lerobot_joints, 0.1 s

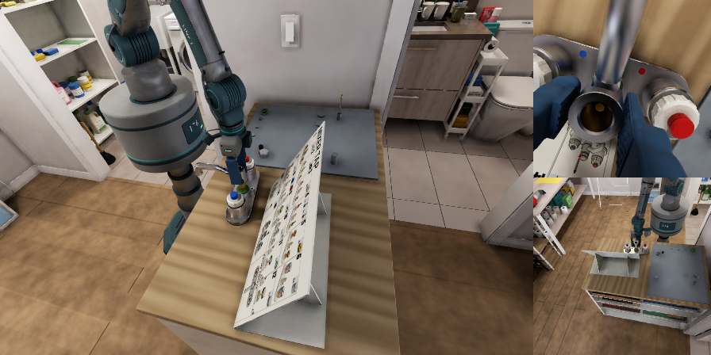R joints 30 39 118 0 23 -36, 439 -240 94, 0 0 -100, -9 100 0, 39. Torso joints 305. Base. Camera 694 -761 615, -23 68 -70, 97 24 -8
{"j1.pos": 30.5, "j2.pos": 38.9, "j3.pos": 117.7, "j4.pos": 0.4, "j5.pos": 23.1, "j6.pos": -35.9, "grip.pos": 44, "t1.pos": 305.0, "forward.pos": 0.0, "left.pos": 0.0, "turn_left.pos": 0.0}

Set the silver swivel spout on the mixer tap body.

{"j1.pos": 30.4, "j2.pos": 39.2, "j3.pos": 117.6, "j4.pos": -0.1, "j5.pos": 23.1, "j6.pos": -35.3, "grip.pos": 33, "t1.pos": 305.0, "forward.pos": 0.0, "left.pos": 0.0, "turn_left.pos": 0.0}
